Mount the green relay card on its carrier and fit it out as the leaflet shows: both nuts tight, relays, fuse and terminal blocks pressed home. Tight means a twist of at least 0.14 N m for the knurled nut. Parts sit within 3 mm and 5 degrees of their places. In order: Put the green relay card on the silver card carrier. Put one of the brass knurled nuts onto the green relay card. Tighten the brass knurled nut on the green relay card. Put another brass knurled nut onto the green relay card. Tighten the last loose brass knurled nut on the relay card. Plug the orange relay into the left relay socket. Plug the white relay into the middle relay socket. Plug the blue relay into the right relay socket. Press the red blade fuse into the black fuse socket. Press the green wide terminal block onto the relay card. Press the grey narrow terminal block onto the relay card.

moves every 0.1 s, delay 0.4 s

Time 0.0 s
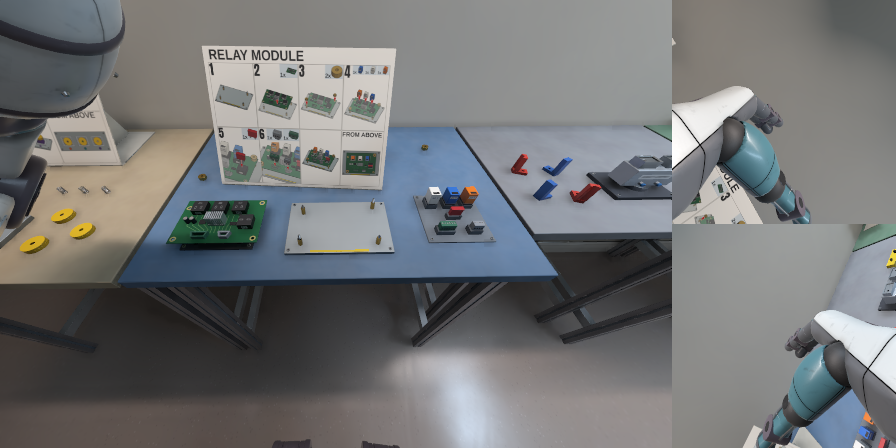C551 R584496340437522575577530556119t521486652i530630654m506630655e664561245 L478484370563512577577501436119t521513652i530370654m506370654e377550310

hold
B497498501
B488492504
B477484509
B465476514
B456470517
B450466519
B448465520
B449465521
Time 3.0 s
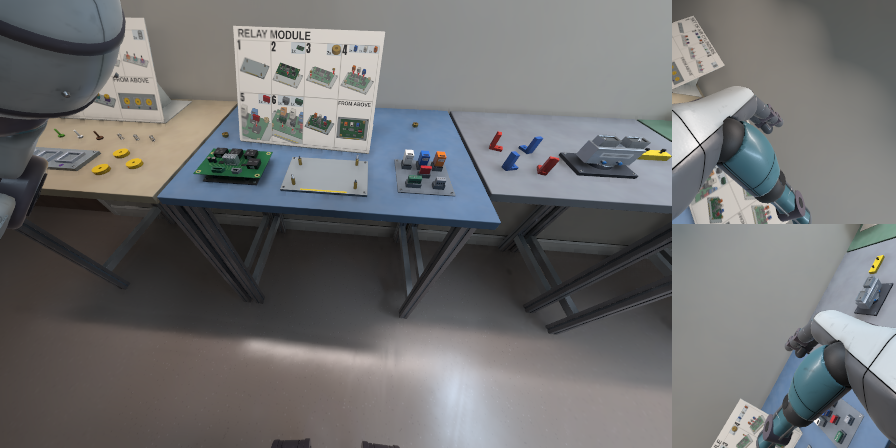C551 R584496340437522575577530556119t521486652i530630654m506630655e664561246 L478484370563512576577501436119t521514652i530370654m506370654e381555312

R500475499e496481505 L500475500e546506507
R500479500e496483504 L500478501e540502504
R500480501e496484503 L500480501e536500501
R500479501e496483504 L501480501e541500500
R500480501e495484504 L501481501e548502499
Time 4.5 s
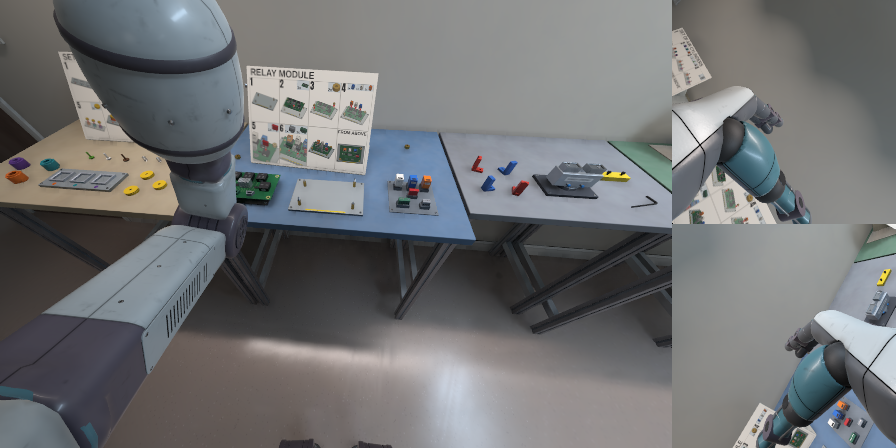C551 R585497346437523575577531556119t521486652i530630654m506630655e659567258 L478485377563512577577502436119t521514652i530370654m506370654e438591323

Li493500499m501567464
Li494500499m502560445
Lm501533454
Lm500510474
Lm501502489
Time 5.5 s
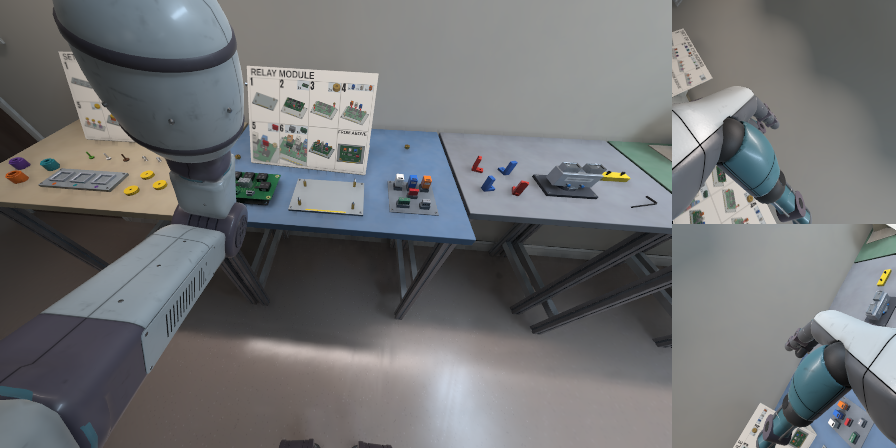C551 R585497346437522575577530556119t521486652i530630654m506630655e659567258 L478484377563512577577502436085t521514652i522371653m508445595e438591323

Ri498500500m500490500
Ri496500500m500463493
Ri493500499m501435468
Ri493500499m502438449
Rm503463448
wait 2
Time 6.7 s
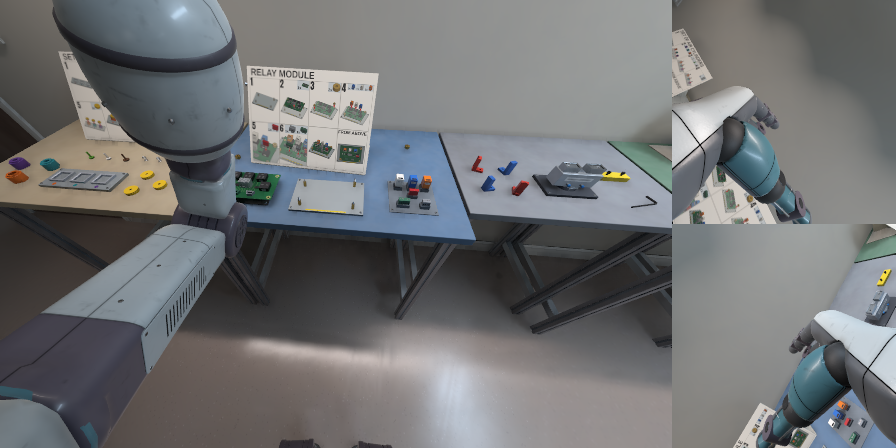C551 R585497346437522575577530556085t521486652i521629653m508554593e659567258 L478484377563512577577502436085t521514652i522371653m508446593e438591323

R498506503502496495500t500504501i500490502 L496508501502504504500t500496501i499511502e479507494
R496512505504493491500t500507502i500486502 L492516501503507509500t500493501i499514502e464515487
R494516507505490487500t500510501i500486501 L486522500505509513500t500490501i500515501e457522481
R492516507506489485500t500511500i500488500 L485522499506510515500t500490501i500511500e458525477
R493518507506488485500t500511500i500489500 L485524499507511516500t500490500i500511500e457525474
R494517507506488486500t499510499i500489495 L485523499507511516500t500489500i500511500e456522472
R494518507506488486500t500510500i501490490 L485524499507511515500t500489500i500510500e456521470
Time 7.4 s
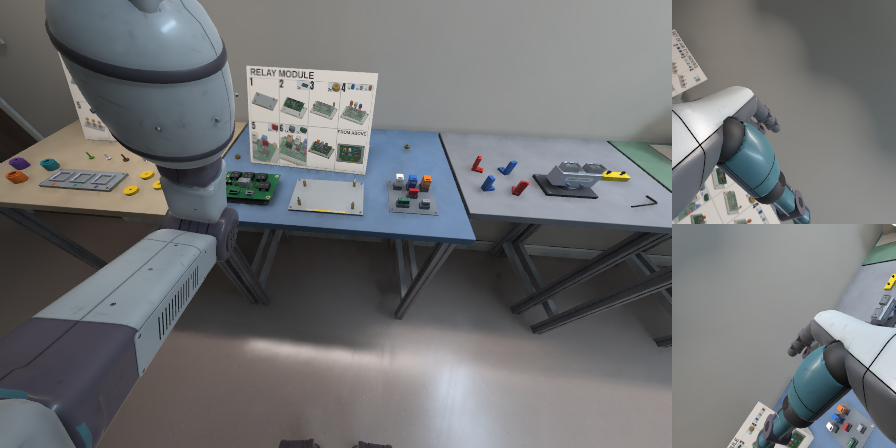C551 R583501347434527570575519564071t522493654i521615655m508554593e659571254 L476490377567516572571512431071t522507653i521385655m508446593e427596318

R493517507506489485500t500510499i502490485 L485523499507511515500t500489500i500504500
R493517507506489485500t501510494i503491485 L485524499507512515500t500489500i500503500
R493517507506488485500t502512485i503491490 L485524499507512515500t500497500i501505500m500500499
R493518507506488486500t503511482i502491496 L485524499507511515500t500486499i502519498m500500497
R493517507506488486500t501508486i500497499 L486524499506511516500t499500500i500501500m501500500
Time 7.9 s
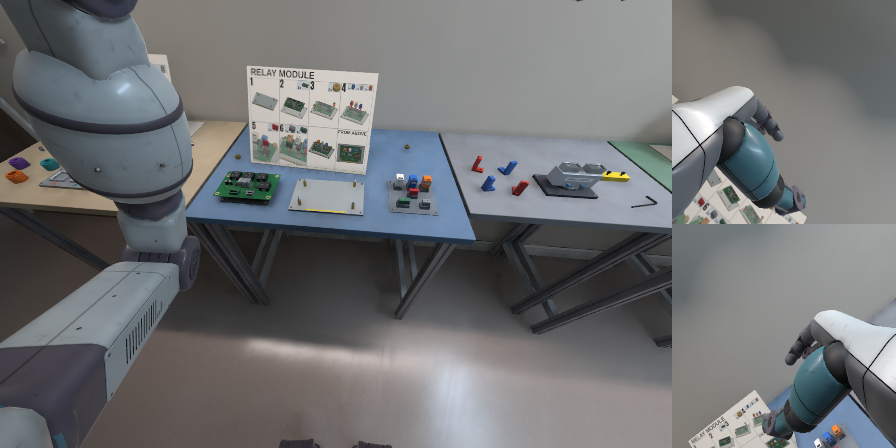C551 R580509350429537560563496578048t521508653i522598648m508554593e659578247 L470501376573527563553536423049t522492653i521400655m508446593e405606305

R493517507506489485500t500508493i500496500 L486524500506511516500t500499500i499497500m500500501
R493517507506488485500t500506499i500499500 L486523499507511515500t500503500i499490501
R492518507506488485500t500503502i501494498m501500498 L486523499507512515500
R492517507506488486500t500496500i500499500m501500500 L486523499506512515500i500498500
R492517507506489486500t500499498 L486523500506511515500
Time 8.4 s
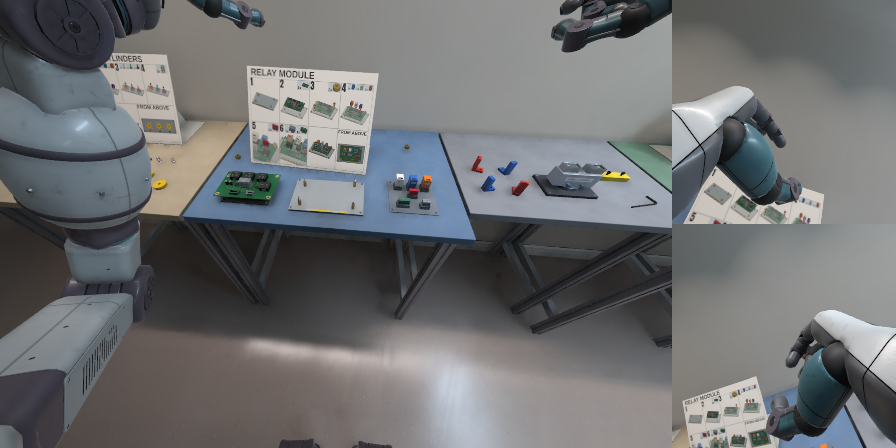C551 R576519353429551549542473587025t524524635i525587635m508554593e660581243 L463513375574542553525556421033t521481653i522409654m509446592e385608290

R492517507506488485500t500503498m500500501 L486524499507511515500
R492517507506488485500t501506498i501496499m500500499 L487524499507511516500
R492517507506488485500t501512497i502488496m500500496 L487523499506511516500
R491518507505489485500t500501500i500501500m499500500 L487523499506511516500
R492517507505489485500t499499501 L487524499506511515500
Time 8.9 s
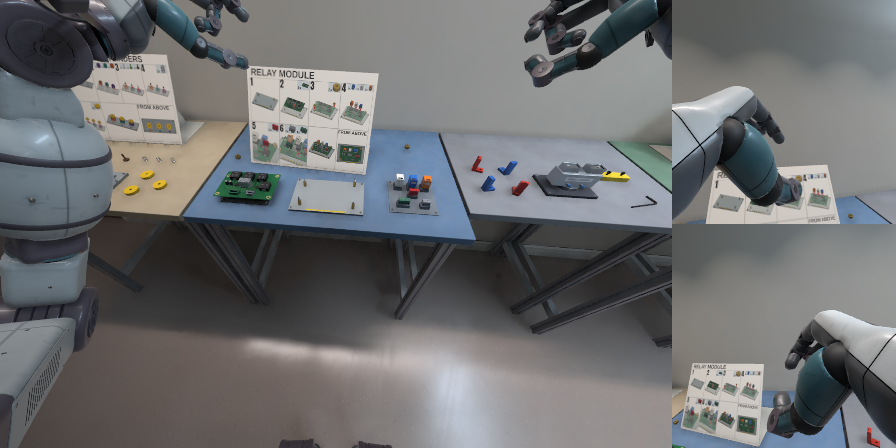C551 R572529357436565541511455589021t524527633i525584635m509554593e660580242 L455527375569557544490568427038t522483653i522402655m508446593e368604277

R491517506506488486500t499496502m500500503 L487524499506511515500e491494493
R492517506506488486500 L488523499506511516500
R491518506506488485500 L489523499506511516500
R492517506506488485500 L488523499506511516500
R491518506505488485500 L488524498506511516500
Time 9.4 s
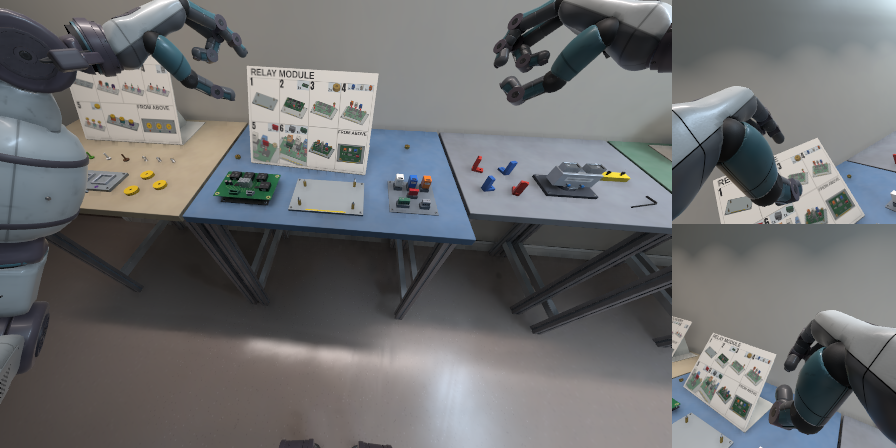C551 R568538360447577536479447582016t524532633i526584635m508554593e660579246 L448540374559570540459569440038t522483653i522402655m508446593e360599270

R491517506505489485500 L487524498506511516500
R491518506506489485500 L488524498506511516500
R491518506506488485500 L488524499506511515500
R491518506506488485500 L489523498506511516500
R491518506505488485500 L489524498505510516500
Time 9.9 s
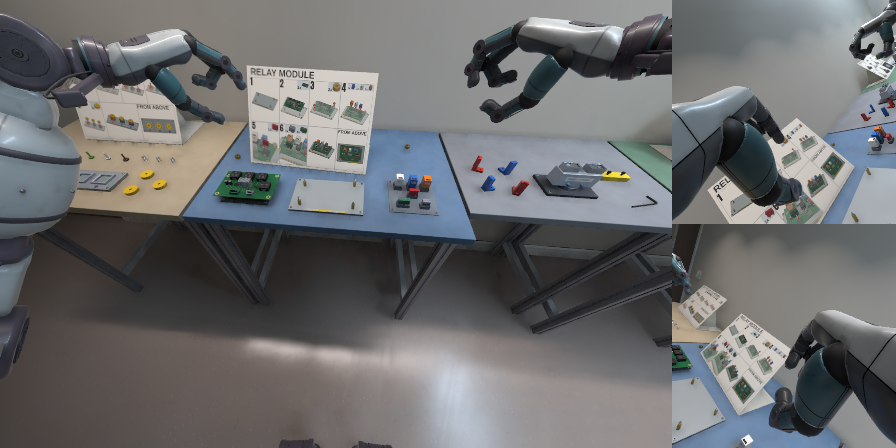C551 R564547362460585535452448571017t524532633i526584635m509554593e657579253 L443551373547580538433560456038t522483653i522402655m508446593e356596268

R491518506505489485500 L488523498506510516500
R490518505506488485500 L488524498506510516500
R490518505506488485500 L488524498506511516500
R491518505505488485500 L489525498506511516500
R491518505505489485500 L489526499506510515500
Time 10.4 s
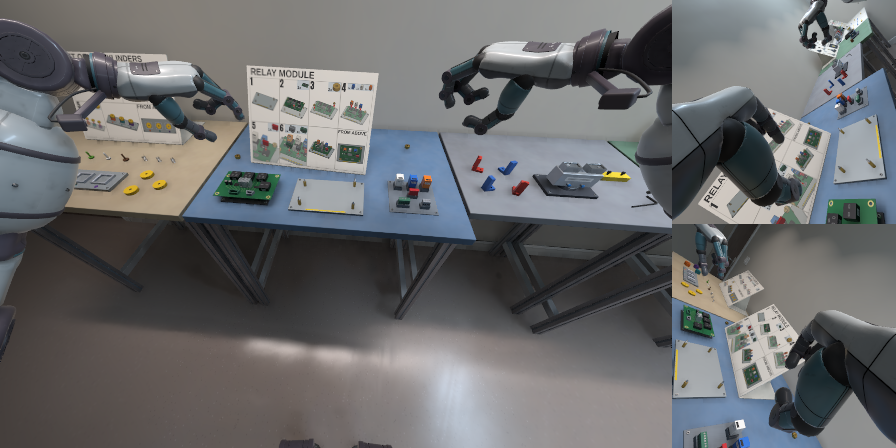C551 R560556366476590537426458553017t524531633i526584635m509554593e653580261 L436563372531586540413543476038t522483653i522402655m508446593e354593268

R491519505506489485500 L490529501505509514500
R492520506506489485500 L493535507504508512500
R492523508505489486500 L496542514503506510500
R494531514504491489500 L500544520502504506500
R496538520503494492500 L502541521
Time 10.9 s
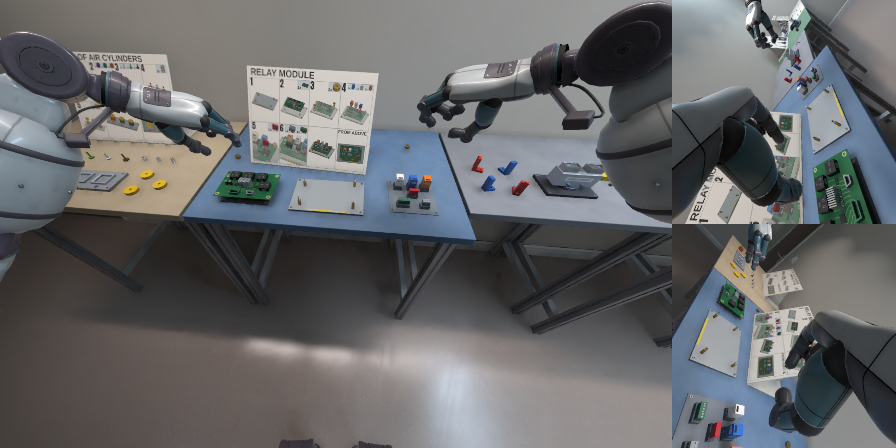C551 R556566368491590543409476532017t524531633i526584635m509554593e649580268 L429576372515587547402518497038t522483653i522402655m508446593e352591266

R498542523502497495500 L503532517
R499539521501498497500 L502521511
R501531516 L501510505
R501521511 L500503501
R501510506
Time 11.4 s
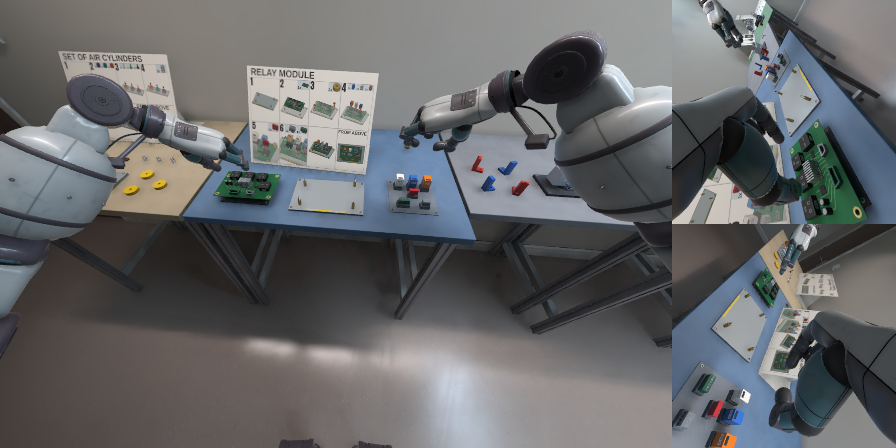C551 R554581375502587549402493516017t524531633i526584635m509554593e644585272 L428597380509587549400507506038t522483653i522402655m508446593e356597267

hold
L500500500
R500500500
hold
L501504501500500501500
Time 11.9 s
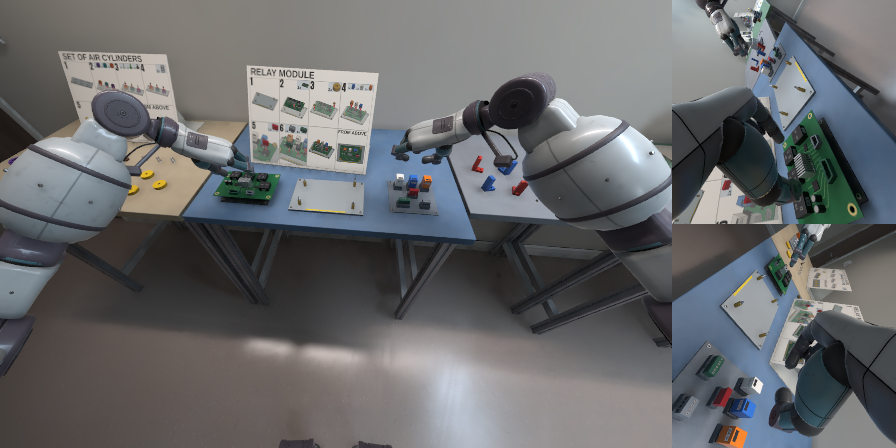C551 R554593382502587550401494515017t524531633i526584635m509554593e642588273 L428601382509587549400507506038t522483653i522402655m508446593e357598268

L501512502501500501500
L502518504501500501500
L501520507
L501517509
L502515509
L501510506
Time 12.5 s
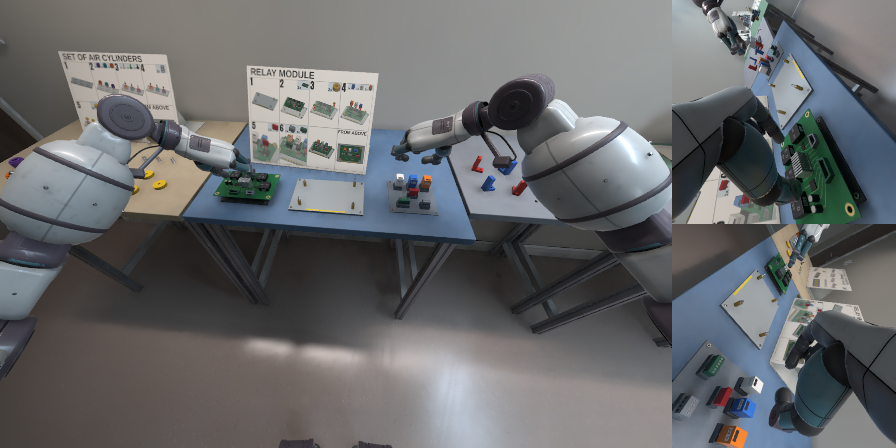C551 R554593382503587550401494515017t524531633i526584635m509554593e642588273 L429606383508586550400505506038t522483653i522402655m508446593e358600267

hold
hold
hold
Lt500497500i500503500
Lt500495500i500505500
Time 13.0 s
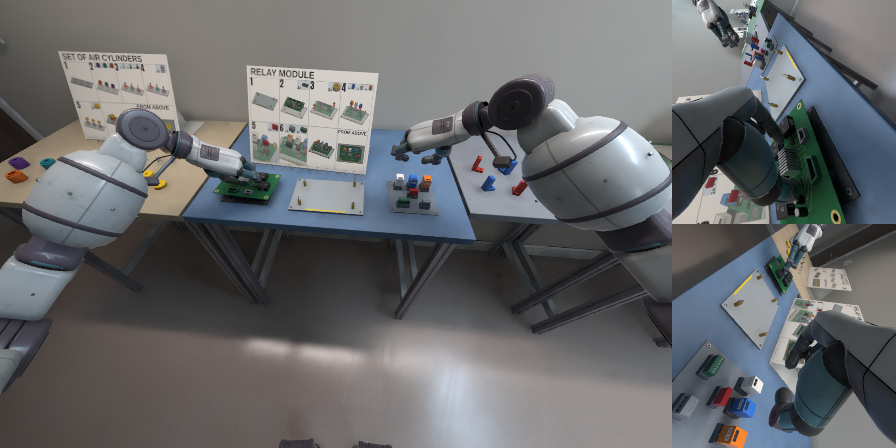C551 R554593382503587550401494515017t524531633i526584635m509554593e642588273 L429611386508586550400506506037t522482653i522403655m508446593e360602268

hold
Lt500496500i500505500
Lt500497500i501505500
Lt500497500i501505500
Lt500497500i501505500
Lt500496500i500505500
Li500505500
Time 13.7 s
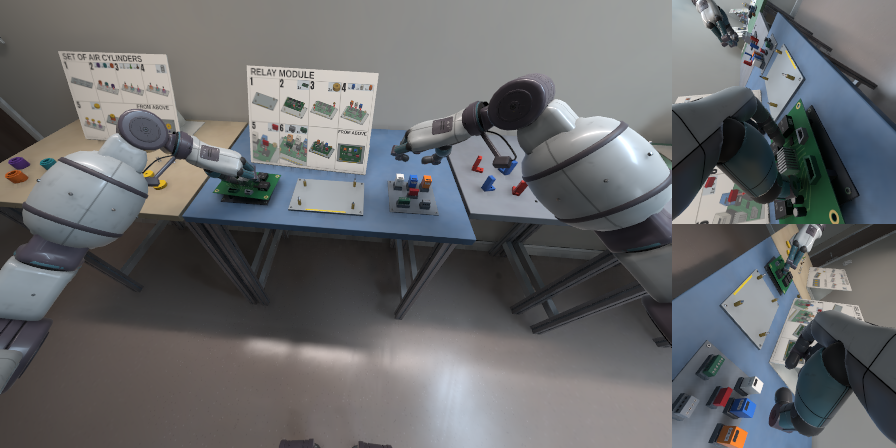C551 R554593382503587550401494515017t524531633i526584635m509554593e642588273 L429611386508586550400505506029t522477653i522408655m508446593e360602268

Lt500496500i500505500
Lt500496500i500505500
Lt500496500i501505500
Lt500501500i501505500
Lt501487497i502513496m500500498
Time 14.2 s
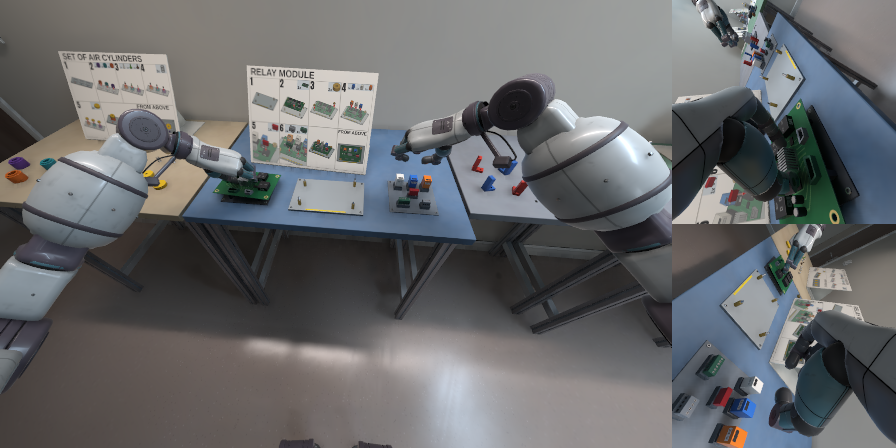C551 R554593382503587550401494515017t524531633i526584635m509554593e642588273 L429611386508586550400505506020t522472653i523416655m508446593e360602268

Lt502472492i504527490m500501496
Lt504459485i506536484
L500498500m500500496
L501494500t505460485i507536484m500500496
L501488500i505537484m500500496
L500483500t505461486m500500496
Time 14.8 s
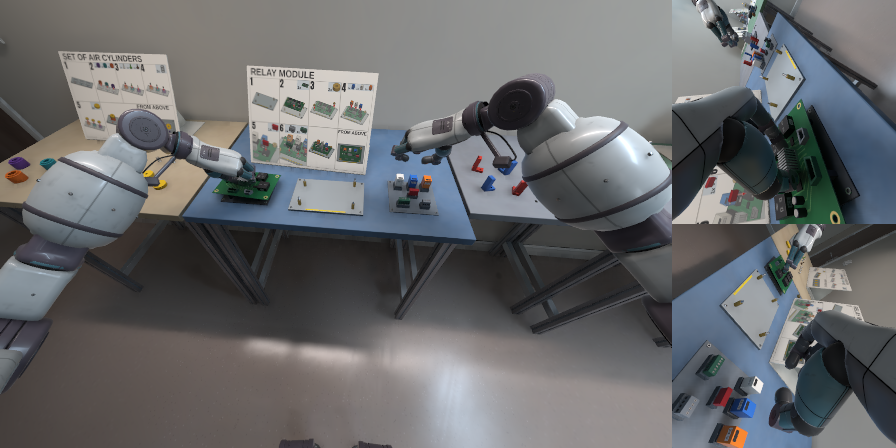C551 R554593382503587550401494515017t524531633i526584635m509554593e642588273 L429611386508586550400505506015t521469653i524421654m508446590e360602268

L500482500
L500484500m500500496
L500488500
Lm500500496
hold
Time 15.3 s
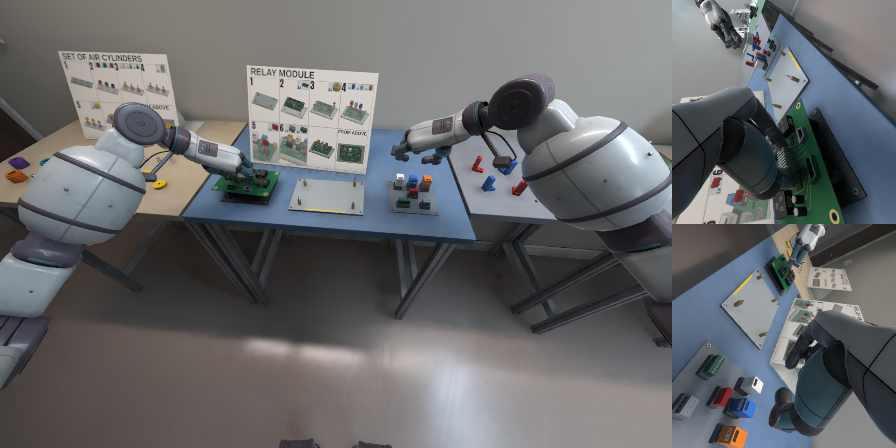C551 R554593382503587550401494515017t524531633i526584635m509554593e642588273 L429605386507586550400505506014t522468653i524420655m508446584e360600270

Lm500499498
hold
L501499499
L508499498
L517499497
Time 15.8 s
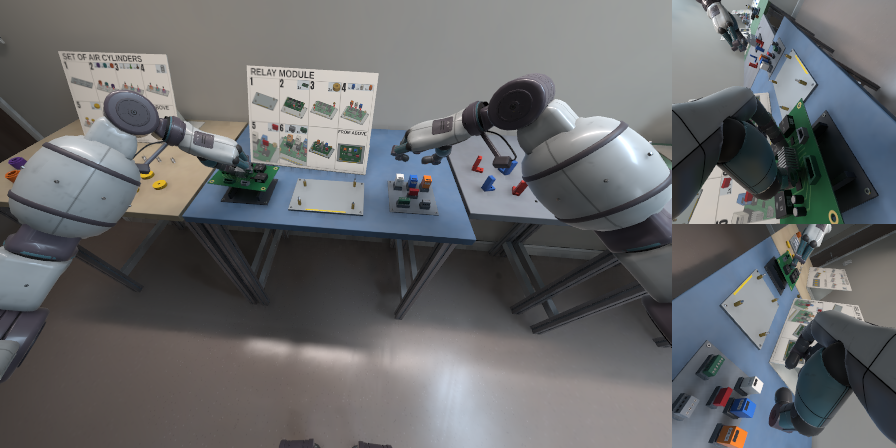C551 R554593382503587550401494515017t524531633i526584635m509554593e642588273 L429602386508586550400505506014t522468653i524420655m508445579e360599271

L529498496500499500500
L538497495
L547497494501498499500
L551497493501498499500
L553498492501498499500
L553497492501498499500
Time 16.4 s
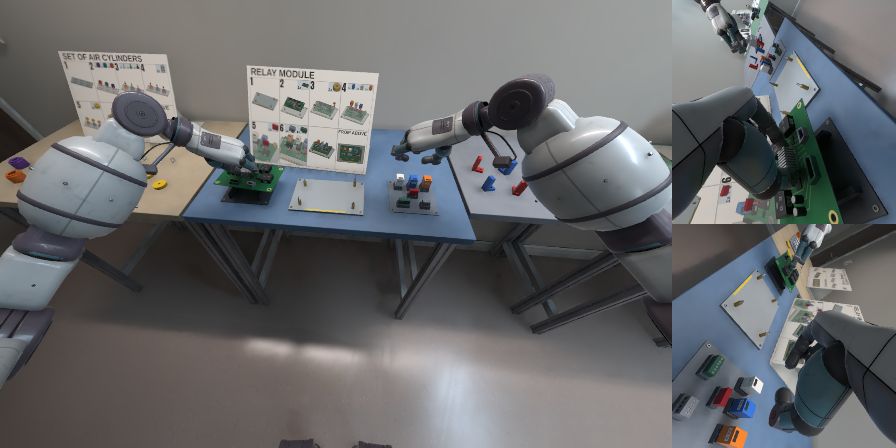C551 R554593382503587550401494515017t524531633i526584635m509554593e642588273 L440602385507587550400505505014t522468653i524420655m508445579e363601274

L553498492500498499500
L554497492500498499500
L553497492t506461486m500499500
L552497492501499499500
L545500494501498499500
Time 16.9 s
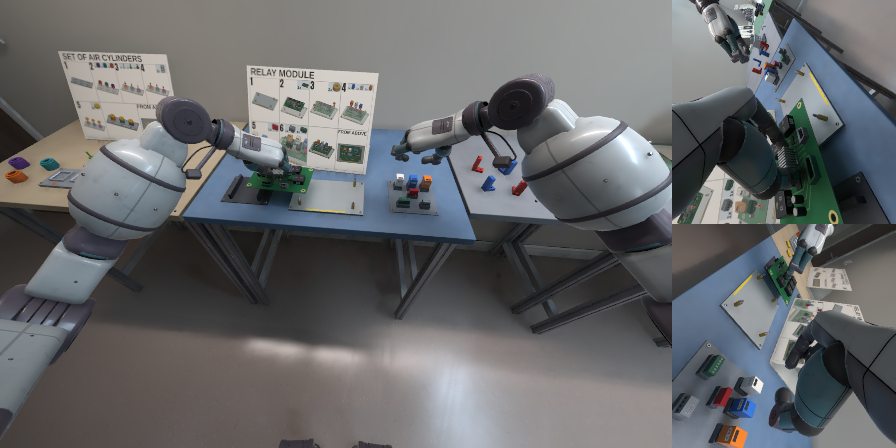C551 R554593382503587550401494515017t524531633i526584635m509554593e642588273 L466601381506586551400506501014t522468653i524420655m508445579e374606282

L537504494
L523508496
L512510498
L504508499
hold
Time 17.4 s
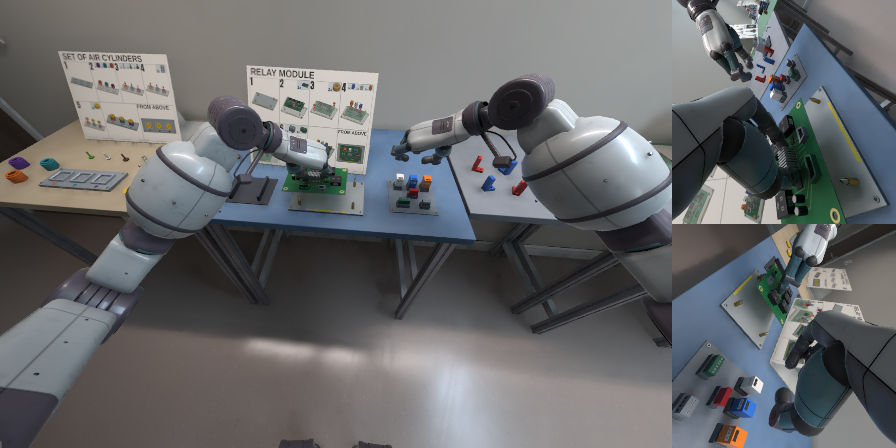C551 R554593382503587550401494515017t524531633i526584635m509554593e642588273 L490601378505586551400507497015t523467653i524420655m508444579e387610290

hold
hold
L499502501501501501500
L499505501501502501500
L499506501501502501500
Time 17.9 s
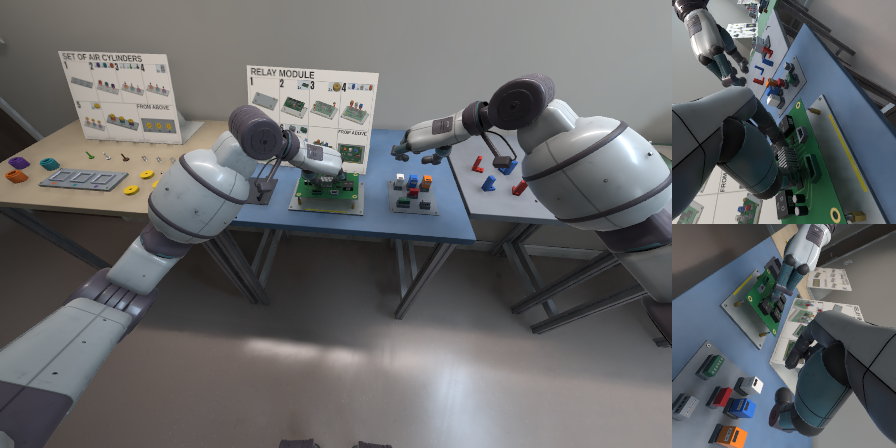C551 R554593382503587550401494515017t524531633i526584635m509554593e642588273 L493604377505586551400508498015t523467653i524420655m508444579e389612290

L499506500
L500505500
L500504499
L500504500
L500505500
L500505500
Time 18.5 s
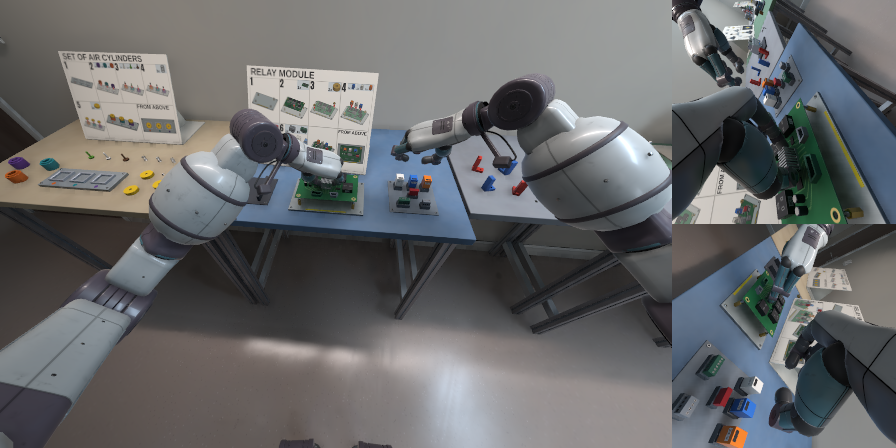C551 R554593382503587550401494515017t524531633i526584635m509554593e642588273 L493607378505585552400506500015t523467653i524420655m508444579e389613289

L500504500
L500504500
L500503500
L500502500
hold
